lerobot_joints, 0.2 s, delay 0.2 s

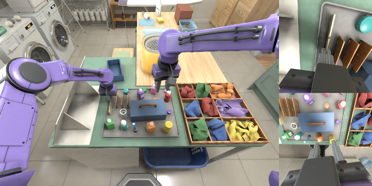R joints 142 17 40 100 -19 -75 56, 484 -99 282, 0 0 -100, 21 -98 0, 35. L joints 107 13 29 72 -30 -55 46, 583 180 48, 0 0 -100, 1 -100 0, 2. Torso joints 794. Base. Head 0 52. Camera 125 0 703, 62 0 -79, 0 -100 0
{"right_j1.pos": 142.2, "right_j2.pos": 17.4, "right_j3.pos": 40.5, "right_j4.pos": 100.3, "right_j5.pos": -19.4, "right_j6.pos": -75.0, "right_j7.pos": 56.5, "right_grip.pos": 37, "left_j1.pos": 107.3, "left_j2.pos": 12.6, "left_j3.pos": 28.5, "left_j4.pos": 72.4, "left_j5.pos": -30.3, "left_j6.pos": -54.9, "left_j7.pos": 46.3, "left_grip.pos": 2, "t1.pos": 794.0, "forward.pos": 0.0, "left.pos": 0.0, "turn_left.pos": 0.0, "pan.pos": 0.1, "tilt.pos": 52.0}

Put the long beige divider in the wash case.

{"right_j1.pos": 142.2, "right_j2.pos": 17.4, "right_j3.pos": 40.5, "right_j4.pos": 100.3, "right_j5.pos": -19.4, "right_j6.pos": -75.0, "right_j7.pos": 56.5, "right_grip.pos": 37, "left_j1.pos": 108.2, "left_j2.pos": 12.8, "left_j3.pos": 28.5, "left_j4.pos": 73.1, "left_j5.pos": -30.0, "left_j6.pos": -55.3, "left_j7.pos": 46.5, "left_grip.pos": 0, "t1.pos": 794.0, "forward.pos": 0.0, "left.pos": 0.0, "turn_left.pos": 0.0, "pan.pos": 0.1, "tilt.pos": 52.0}
